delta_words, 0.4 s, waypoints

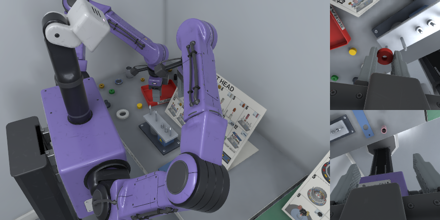R 73 570 610, 0 100 0, 41 0 -91, 94. L -33 834 941, 0 100 1, -16 1 -99, 28. Base. Camera 1014, 0 70 72, 100 0 0

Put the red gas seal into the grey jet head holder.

R right 0 tipaway 0 L left 4 down 19 near 42 tipnear 1 ccw 5 close 28 B500500500
